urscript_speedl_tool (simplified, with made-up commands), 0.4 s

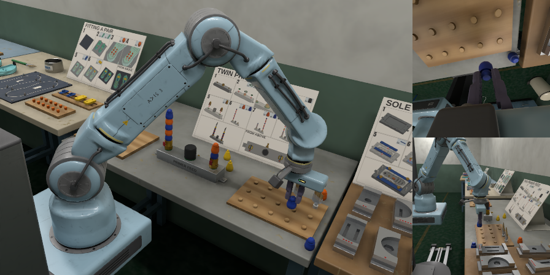R 263 551 733, 0 100 0, 84 0 -55, 17. Base. Camera 662, 3 47 88, 100 -7 0

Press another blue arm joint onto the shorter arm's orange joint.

speedl(in_tool([0.025, -0.091, -0.123, 0.00, 0.00, 0.00]), a=5)
rq_move(226)
set_base([0.000, 0.000, 0.000])
